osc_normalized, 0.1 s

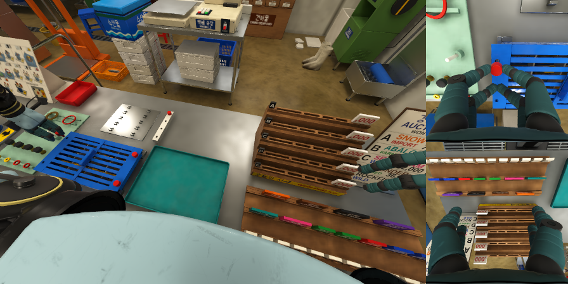R 283 -312 313, 0 0 -100, 0 100 0, 112, tips 19 -66 131, 19 66 131, -19 66 131, -19 -66 131. L 285 730 102, 0 0 -100, 0 -100 0, 15, tips 19 15 131, 19 -16 131, -19 -6 128, -19 7 128. Base. Camera 125 18 574, 52 14 -84, 25 -97 0

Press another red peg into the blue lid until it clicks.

[0.000, 0.000, 0.000, 0.000, 0.000, 0.000, -1.00, 0.000, 0.000, 0.000, 0.000, 0.000, 0.000, 0.000, 0.000, 0.000, 0.000, 0.000, 0.000, 0.002, -0.006, -0.014, 0.000, 0.000, 0.000, 0.99, 0.000, 0.000, 0.000, 0.000, 0.000, 0.000, 0.000, 0.000, 0.000, 0.000, 0.000, 0.000, 0.000, 0.000, 0.000]
